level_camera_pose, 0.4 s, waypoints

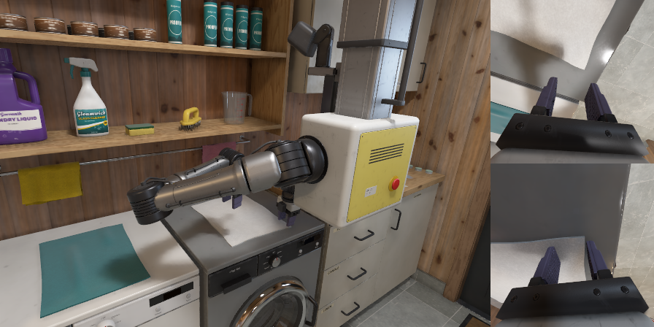R 201 620 1125, -5 100 7, 56 9 -82, 46. L -34 473 989, 1 99 16, 69 11 -72, 48. Base. Camera 653, 1 31 95, 100 -4 0
R550655531495600507556509418046 L491618497501599516569511428048 B500500500

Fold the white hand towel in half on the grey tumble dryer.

L495644494495600508556509418048
